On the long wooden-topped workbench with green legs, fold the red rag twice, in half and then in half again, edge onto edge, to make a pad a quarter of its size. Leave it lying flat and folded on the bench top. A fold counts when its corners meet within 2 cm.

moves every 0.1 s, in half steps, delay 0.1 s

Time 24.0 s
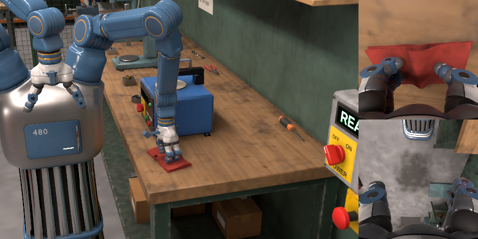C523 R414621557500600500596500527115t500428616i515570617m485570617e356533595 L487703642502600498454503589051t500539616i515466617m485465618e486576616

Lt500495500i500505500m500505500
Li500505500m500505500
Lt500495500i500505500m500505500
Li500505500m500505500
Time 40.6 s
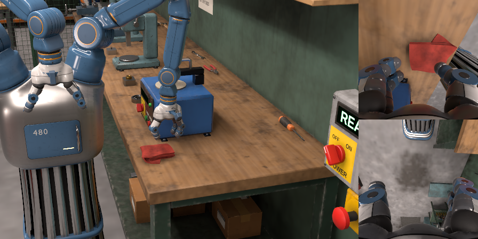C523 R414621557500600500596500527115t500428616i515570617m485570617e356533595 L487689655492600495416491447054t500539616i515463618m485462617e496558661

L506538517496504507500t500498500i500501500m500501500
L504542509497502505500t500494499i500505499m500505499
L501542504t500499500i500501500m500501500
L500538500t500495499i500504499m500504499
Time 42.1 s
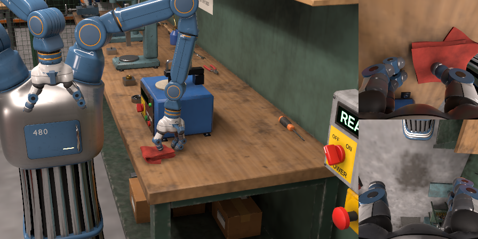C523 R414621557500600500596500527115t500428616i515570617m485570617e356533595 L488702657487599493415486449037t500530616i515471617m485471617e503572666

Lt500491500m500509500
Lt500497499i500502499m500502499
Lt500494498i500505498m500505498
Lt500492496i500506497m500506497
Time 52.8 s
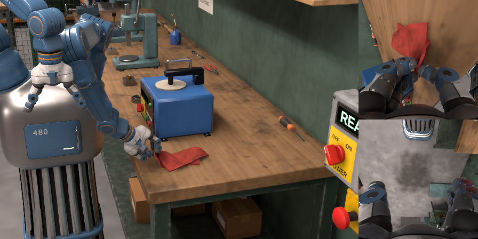C523 R414621557500600500596500527115t500428616i515570617m485570617e356533595 L473696632564567536441574468000t500511612i515489614m484489614e422590585

L474520502500508500500e516518498
L478516501e506514499
L484512504500502500500e496514499
L490508502
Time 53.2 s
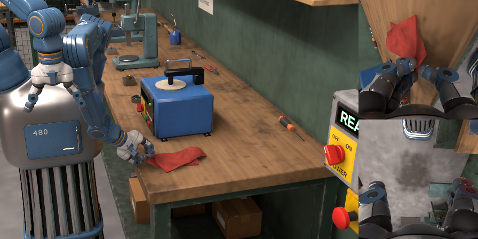C523 R414621557500600500596500527115t500428616i515570617m485570617e356533595 L468700632566567534440574471000t500511612i515489614m484489614e423594584

hold
hold
hold
L495490495497500505500t500502501i500498501m500498501
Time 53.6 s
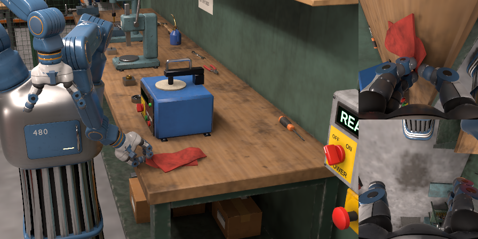C523 R414621557500600500596500527115t500428616i515570617m485570617e356533595 L467701633567567533440575471000t500511612i515489614m484489614e423594584

L491480488496502509500t500518505i500483504m500483504
L495464479492504516500t500534505i500471504m500468504
L506452474489504521500t500536503i500463502m500466502
L522450478490504525500
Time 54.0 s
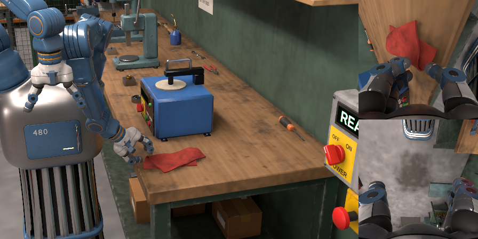C523 R414621556500600500596500527115t500428616i515570617m485570617e356533595 L467692628557577527430563468054t500540617i515463619m484463619e428580586

L537454483490506525500t500517499m501482499
L547462489490506525500t500509499
L552470496490506525500
L559478498488508528500
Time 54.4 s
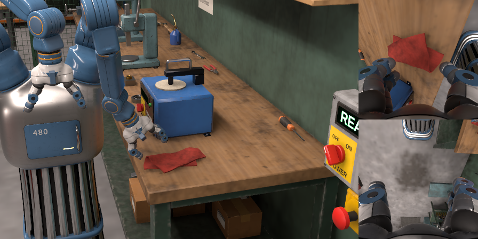C523 R414621557500600500596500527115t500428616i515570617m485570617e356533595 L476685625544588519419548467078t500551616i515450617m485451618e449563597

L562486500487508530500
L562492502487508532500
L565496505489508531500
L563496508489508531500
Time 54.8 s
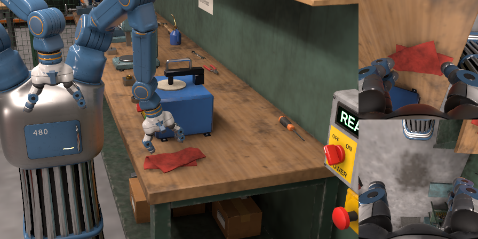C523 R414621557500600500596500527115t500428616i515570617m485570617e356533595 L490683626523597508408525469080t500552616i515449617m485450618e471554616

L560496508489508531500
L551498508491506525500
L537498508494504518500
L517498504
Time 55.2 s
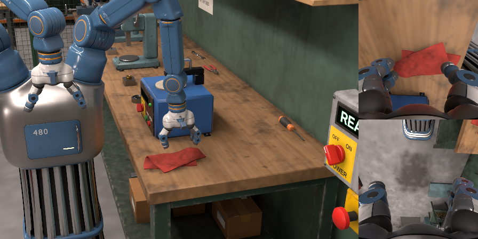C523 R414621557500600500596500527115t500428616i515570617m485570617e356533595 L501683628504600502404505473080t500552616i515449617m485450618e483553631

hold
hold
hold
R514510509 L507500503
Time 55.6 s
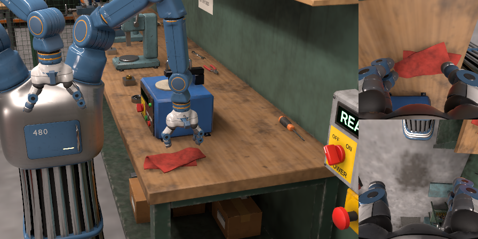C523 R414621557500600500596500527115t500428616i515570617m485570617e356533595 L501683628504600501404504473080t500552616i515449617m485450618e484553632

R529522520 L514500505
R546536530 L522502507
R558548538 L529504510
R562552543 L531506511
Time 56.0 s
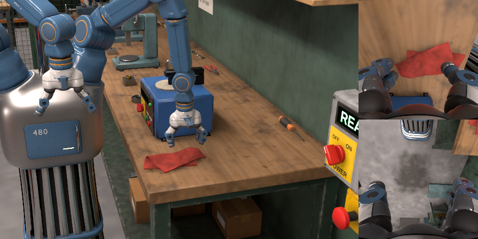C523 R424628563500600500596500527115t500428616i515570617m485570617e364536594 L506683630504600501404504473080t500552616i515449617m485450618e486554634

R560552543 L531506511
R558554544 L529508510
R556556546 L529510510
R554556547 L529510508
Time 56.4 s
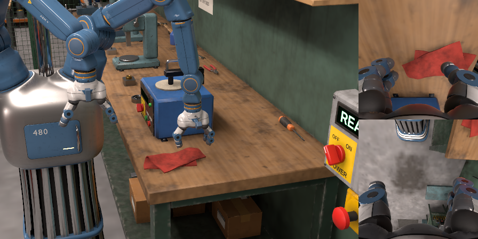C523 R436641572500600500596500527115t500428616i515570617m485570617e377542595 L512685632504600501404504473080t500552616i515449617m485450618e489557636

R552556547 L529512510
R552558547 L527514510
R550560548 L527516508
R546560549 L524520507
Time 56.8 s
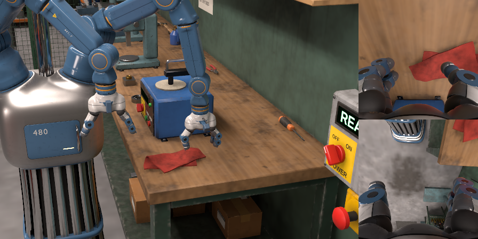C523 R448654583500600500596500527115t500428616i515570617m485570617e390551598 L519689634504600501404504473080t500552616i515449617m485450618e492561637

R545558549 L520522508
R545558553 L518524508
R544558555 L516524506
R540558556 L513520503
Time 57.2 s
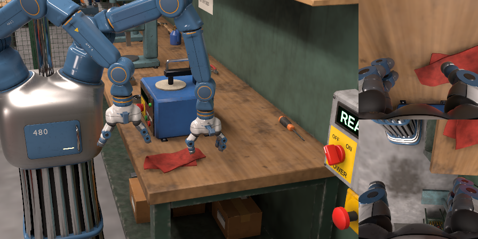C523 R458667594500600500596500527115t500428616i515570617m485570617e402560603 L523694635503600501404504473080t500552616i515449617m485450618e495567638

R538558557 L509516502
R536562555
R532568550 L500502502
R528574541
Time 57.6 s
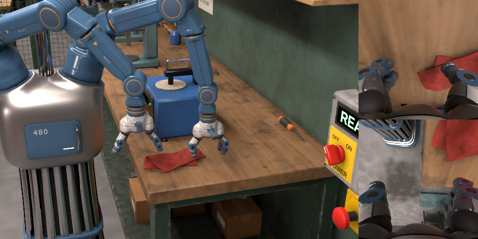C523 R466681606500600500596500527115t500428616i515570617m485570617e411572610 L524696635504600501404504473080t500552616i515449617m485450618e496569639

R521576530
R515566519
R509548510
R503524505
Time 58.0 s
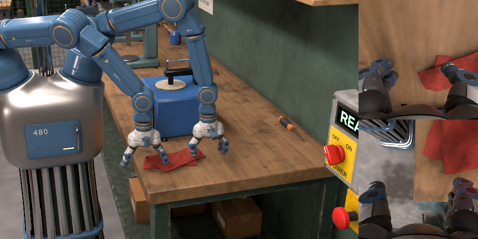C523 R470696611500600500596500527115t500428616i515570617m485570617e416585613 L524696635504600501404504473080t500552616i515449617m485450618e496569639

R499508502
R498500500
hold
hold
hold
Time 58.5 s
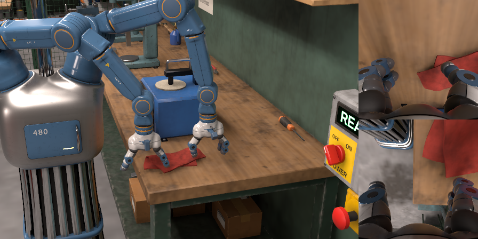C523 R469696611500600500596500527115t500428616i515570617m485570617e417586614 L524696635504600501404504473080t500552616i515449617m485450618e496569639

R500504502 L498504500
R500510502 L498510500
R501518504 L499518502
R501522504 L499522502
R500524502 L499524502
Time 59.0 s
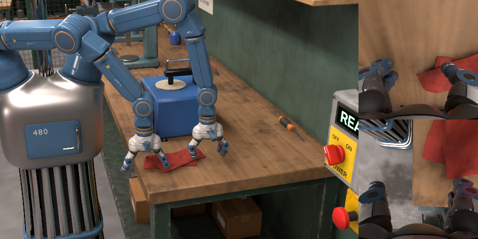C523 R470699612500600500596500527115t500428616i515570617m485570617e417589614 L524699636504600501404504473080t500552616i515449617m485450618e497572639

R500524502 L498522500
R498520500 L498518500
R498514500 L500514500
R500506500
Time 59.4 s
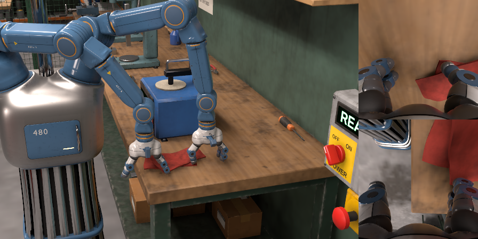C523 R470704612500600500596500527115t500428616i515571617m485570617e418593614 L523704636504600501404504473080t500552616i515449617m485450618e499576638

hold
hold
hold
R500502500
R500504500 L500502502
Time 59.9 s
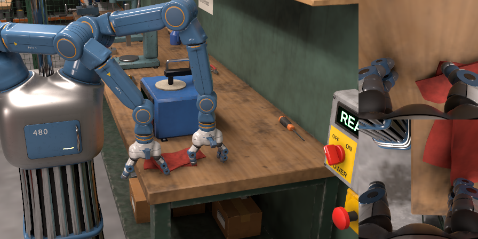C523 R470704612500600500596500527115t500428616i515571617m485570617e418593614 L524704636503600501404504473080t500552616i515449617m485450618e499576639

L505502503
L511502504
Ri500499501 L518500506t500499500
L522500507
